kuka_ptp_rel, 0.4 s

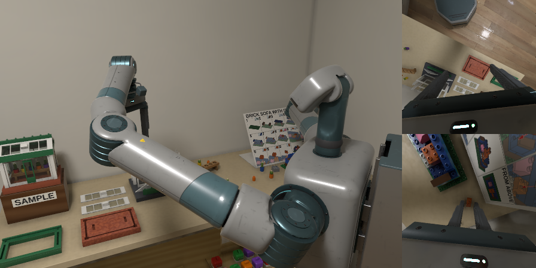R joints 98 53 103 56 -105 -77 49, 247 -927 837, 0 0 -100, 42 -91 0, 29. L joints 112 16 -83 67 105 -110 55, 668 82 1164, 0 0 -100, 0 100 0, 128. Torso joints 627. Base. Camera -84 763 1561, 53 -77 -35, -83 -55 -2

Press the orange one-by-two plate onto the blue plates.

R: PTP_REL {A1 -1.20, A2 0.32, A3 1.80, A4 -0.36, A5 0.01, A6 1.06, A7 0.14}
L: PTP_REL {A1 -0.01, A2 0.05, A3 0.00, A4 0.06, A5 0.00, A6 0.02, A7 0.01}
